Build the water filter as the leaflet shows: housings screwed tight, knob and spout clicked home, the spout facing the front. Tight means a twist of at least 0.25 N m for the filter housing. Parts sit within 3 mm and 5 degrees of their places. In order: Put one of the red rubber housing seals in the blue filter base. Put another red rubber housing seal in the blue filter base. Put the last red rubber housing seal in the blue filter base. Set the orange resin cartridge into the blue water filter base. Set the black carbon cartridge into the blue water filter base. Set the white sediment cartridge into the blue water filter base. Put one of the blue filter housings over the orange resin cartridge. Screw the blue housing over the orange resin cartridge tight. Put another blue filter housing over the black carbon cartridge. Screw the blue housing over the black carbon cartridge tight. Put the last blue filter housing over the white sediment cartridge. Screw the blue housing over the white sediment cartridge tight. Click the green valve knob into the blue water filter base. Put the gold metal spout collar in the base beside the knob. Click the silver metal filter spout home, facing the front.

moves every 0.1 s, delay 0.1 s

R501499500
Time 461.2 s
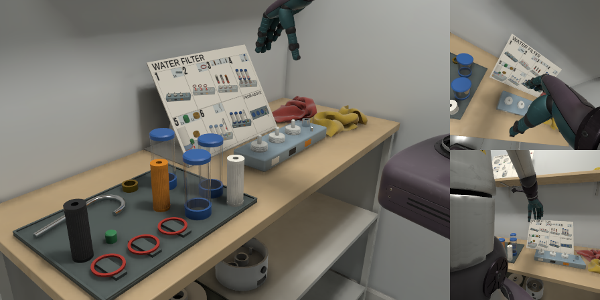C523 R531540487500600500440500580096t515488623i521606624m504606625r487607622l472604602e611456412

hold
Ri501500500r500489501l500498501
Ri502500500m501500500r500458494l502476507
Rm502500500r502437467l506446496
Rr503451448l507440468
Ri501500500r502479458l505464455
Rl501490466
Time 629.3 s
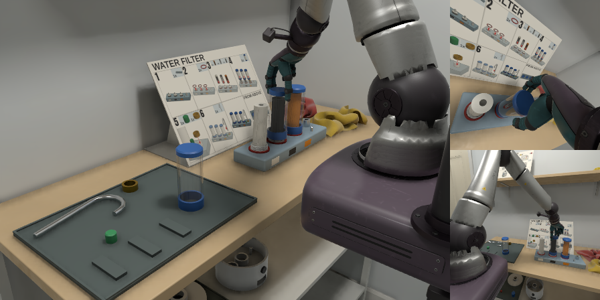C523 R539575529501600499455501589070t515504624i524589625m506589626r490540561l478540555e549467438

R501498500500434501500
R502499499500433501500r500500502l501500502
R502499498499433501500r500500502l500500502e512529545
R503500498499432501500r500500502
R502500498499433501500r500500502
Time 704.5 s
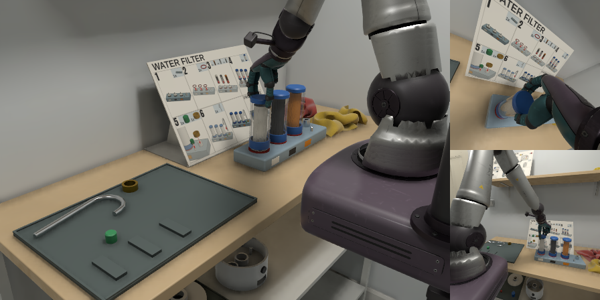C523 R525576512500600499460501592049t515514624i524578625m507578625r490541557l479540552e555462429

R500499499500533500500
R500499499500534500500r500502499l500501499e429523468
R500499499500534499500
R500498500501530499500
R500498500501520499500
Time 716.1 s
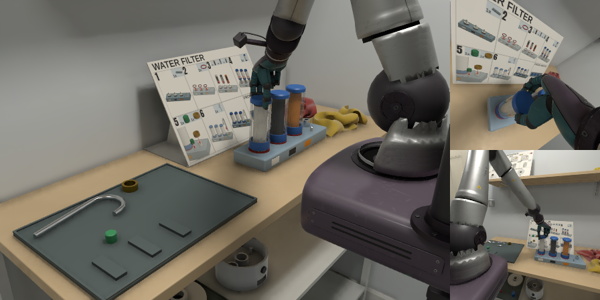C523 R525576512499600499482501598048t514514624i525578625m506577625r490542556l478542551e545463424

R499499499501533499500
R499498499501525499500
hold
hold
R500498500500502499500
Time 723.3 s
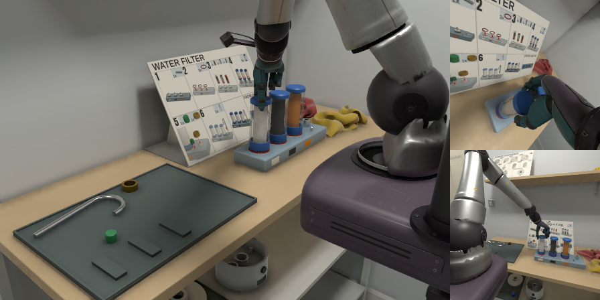C523 R525577512500600499502501600060t514508625i524584625m506584626r490542556l478542551e531468418

R501497500501470500500t501501500r500499504l500499503
R501497500501471500500m500498500r500500503l501499505e560489525
R501497500501471501500r500500502l501499504e553494523
R500497500501472501500r500500502l501500504
R500497500500467501500r500500502l500500502
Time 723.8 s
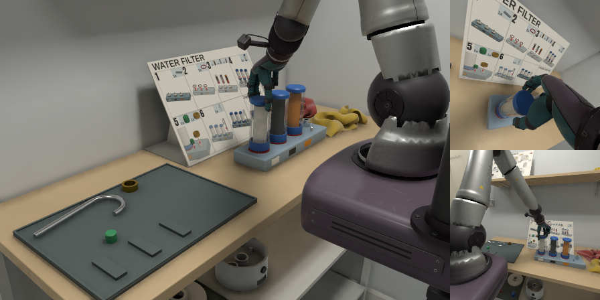C523 R525577512501600499463501593068t515505625i524588625m506588626r490540563l479539558e554462429

R500497500500459501500r500500502e536504524
R501498500500449501500r500500502
R501499500500440501500
R501499500501434501500
R501500500500431501500
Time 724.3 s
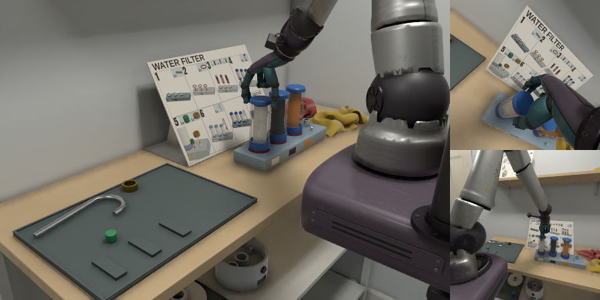C523 R525576512501600499419501559067t515506625i524588625m506588626r490540566l479539560e567463438

R502500499500429501500
R502500499499428500500
R503501499499432500500
R503501498499450500500
R503501498499470499500
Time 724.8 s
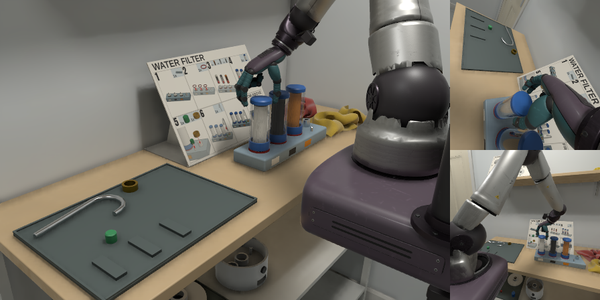C523 R524576513500600501405500470067t515506625i524588625m506588626r490540566l479539560e571473456

R503500498499487499500
hold
R501500499
hold
hold
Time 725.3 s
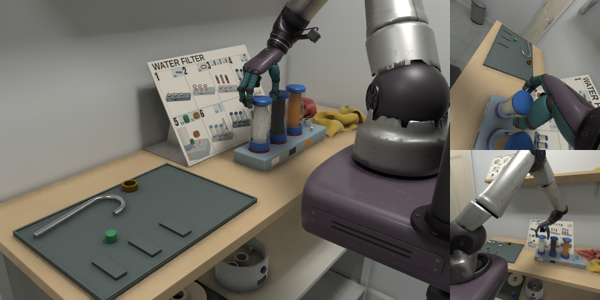C523 R525576512500600500416500446067t515505625i524588625m506588626r490540566l479539560e571477461

hold
R500500499500501500500t500504500i500495500m500495500
hold
R500500499500502500500t500504500i500495500m500495500
R501499499500502500500t500504500i500495500m500494500
R501499499500503500500t500504500i500495500m500494500
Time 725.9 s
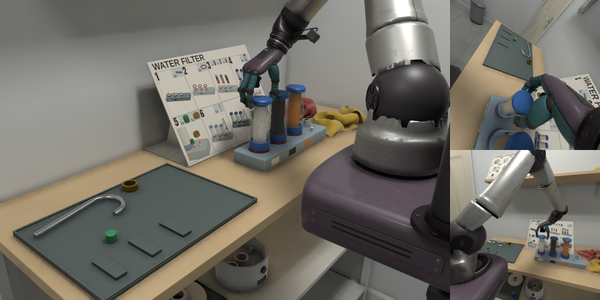C523 R525576512500600500415500447059t515509625i524583625m506583626r490540566l479539560e570477461

Rt500504500i500495500m500494500
R501499499500502500500t500499500i499500500m500500499
R501499499501506500500t501512499i499494499m500493498r500500499l500500499
R501499499501523500500t502526495i499488498m500487496r500500497l501500497
R501499499500542500500t503536491i498482497m500481494
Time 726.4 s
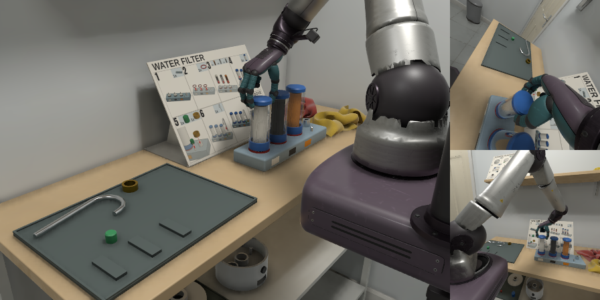C523 R525576512500600500413500450052t515512625i524580625m506579626r490540566l479539559e571477460

R501499499500558500500r500500497l501501497
R500498498500566500500t503536490i498480496m499480494r500500497l501500497
R500498498501569500500r500500497l500500498
R500498498501570500500r500500497l500500498
R501498498501565500500
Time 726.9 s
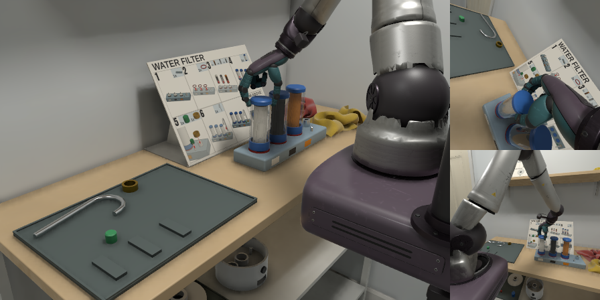C523 R525577512500600499401500517048t514514624i524578625m506577625r490540561l479539555e571468447

R501498498501559500500t504537490i498483497r500501497l500501498
R501498498501552500500
R501498498501543500500
R500498499501536500500t505537490i498482497r499501499l500501499
R500499499500530500500e459500478
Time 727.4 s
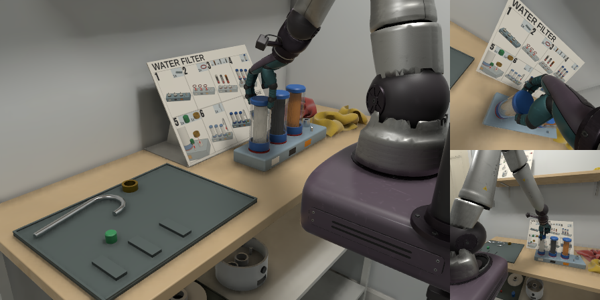C523 R525577512500600499442501582048t514514624i524578625m506577625r490541557l479540552e563462434

R499499499500528500500
R499499499500528500500i498481496r500502499l500501499
R499499499500529500500e437512472
R499499499500530499500e433517469
R499499499500531499500
